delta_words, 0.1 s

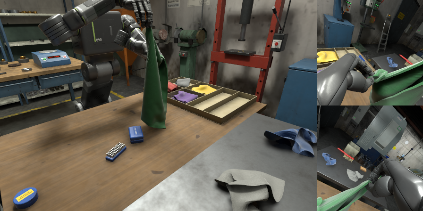R -42 17 800, 30 88 -36, 57 -47 -68, 0, tips 16 43 123, 18 58 126, 5 55 125, -13 50 122, -28 53 109. L -15 164 901, 39 52 -76, -91 9 -40, 0, tips 12 -43 122, 18 -58 126, 3 -56 126, -13 -49 122, -27 -51 109. Base. Camera 1272, -1 42 91, 100 2 0

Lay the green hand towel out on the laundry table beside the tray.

R up 1 tipaway 0t503526487i503481493m500493497r500500500l500500500 L down 2 tipaway 1t506477489i502519492m502510495r500500500l500499500
